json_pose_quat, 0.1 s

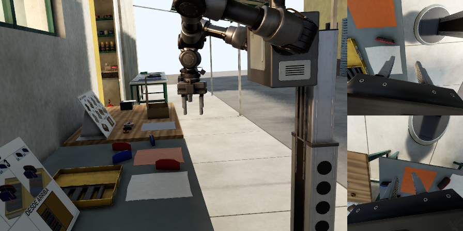R 419 -240 251, 1 0 -100, -42 91 0, 36. L 419 100 250, 0 0 -100, -96 27 0, 55. Base. Camera 501 1312 480, 0 -98 -20, -100 1 -6
{"right": {"position": [0.419, -0.240, 0.251], "rotation": [0.004, -0.215, 0.977, 0.000], "gripper": 0.036}, "left": {"position": [0.419, 0.100, 0.250], "rotation": [0.002, -0.605, 0.796, -0.001], "gripper": 0.055}, "base": [0.000, 0.000, 0.000]}

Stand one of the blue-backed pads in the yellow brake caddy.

{"right": {"position": [0.421, -0.240, 0.251], "rotation": [0.002, -0.215, 0.977, 0.000]}, "left": {"position": [0.421, 0.100, 0.249], "rotation": [0.000, -0.605, 0.796, 0.000]}, "base": [0.047, 0.000, 0.000]}
